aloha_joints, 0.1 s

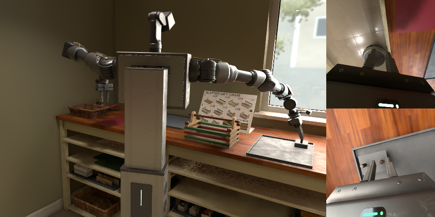R joints 81 60 -126 31 -61 9 1, 390 -846 75, -15 -38 -91, -94 35 0, 28. L joints 123 62 -129 114 -75 9 2, 438 455 212, 0 0 -100, 71 -71 0, 29. Torso joints 873. Base. Camera -1238 -305 515, 96 19 -19, 20 -98 3
[2.145, 1.089, -2.255, 1.984, -1.318, 0.166, 0.040, 0.26, 1.422, 1.055, -2.194, 0.541, -1.068, 0.161, 0.021, 0.25, 0.873, 0.000, 0.000, 0.000]

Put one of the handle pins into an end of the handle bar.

[2.145, 1.090, -2.255, 1.984, -1.318, 0.166, 0.039, 0.26, 1.385, 1.051, -2.181, 0.536, -1.038, 0.165, 0.039, 0.25, 0.873, 0.000, 0.000, 0.000]
